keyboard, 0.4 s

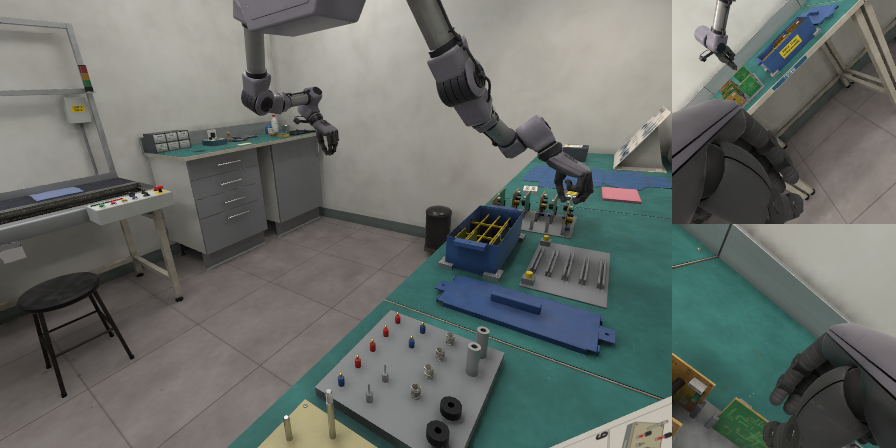R 661 322 931, 4 100 -3, 82 -5 -58, 15, tips 15 32 124, 22 61 126, 5 62 125, -11 40 66, -27 38 59. L -47 230 1458, 10 99 -3, -69 9 72, 8, tips 15 -35 124, 21 -58 125, 5 -58 125, -11 -40 66, -27 -38 59. Base. Camera 427, -2 36 93, 100 6 0

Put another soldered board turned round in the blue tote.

R> f4 x1
